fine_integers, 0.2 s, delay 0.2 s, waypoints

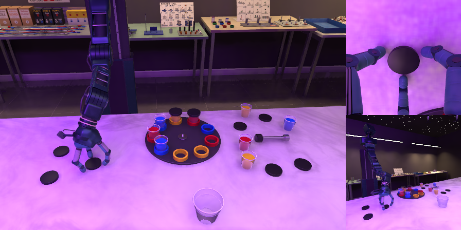R 637 -45 15, 0 0 -100, -76 65 0, 71, tips 0 -44 153, 38 22 152, -38 22 152. Base. Camera 1371 156 671, -83 11 -54, 13 99 0
63723,-4540,1542,-13125,28506,-2,7055,0,-4384,15277,3751,2166,15226,-3773,2178,15243,0,0,0

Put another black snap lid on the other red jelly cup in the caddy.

63707,-4507,1391,-13148,28505,-29,5864,0,-3511,15283,3352,1966,15226,-3268,1868,15246,12,0,1
